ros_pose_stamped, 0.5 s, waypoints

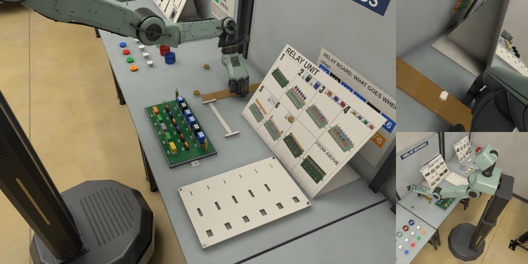R 736 -129 0, 0 0 -100, -26 -97 0, 23, tips 22 26 129, 23 84 130, 8 52 89, -13 48 80. Base. Camera 37 -896 784, 39 59 -71, 84 -55 -1
pose: {position: {x: 0.7365, y: -0.1288, z: -0.0001}, orientation: {x: -0.991, y: 0.131, z: 0.000, w: 0.001}}
gripper: {position: 0.0230}
thumb: {thumb_x: 0.0222, thumb_y: 0.0260, thumb_z: 0.1290}
index: {index_x: 0.0229, index_y: 0.0840, index_z: 0.1305}
middle: {middle_x: 0.0083, middle_y: 0.0522, middle_z: 0.0891}
ring: {ring_x: -0.0134, ring_y: 0.0485, ring_z: 0.0799}
base: {forward: 0.0000, left: 0.0000, turn_left: 0.000}

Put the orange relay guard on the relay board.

pose: {position: {x: 0.7365, y: -0.1288, z: -0.0002}, orientation: {x: -0.991, y: 0.131, z: 0.000, w: 0.001}}
gripper: {position: 0.0074}
thumb: {thumb_x: 0.0234, thumb_y: 0.0408, thumb_z: 0.1250}
index: {index_x: 0.0247, index_y: 0.0697, index_z: 0.1255}
middle: {middle_x: 0.0083, middle_y: 0.0523, middle_z: 0.0832}
ring: {ring_x: -0.0133, ring_y: 0.0485, ring_z: 0.0734}
base: {forward: 0.0001, left: 0.0000, turn_left: 0.000}
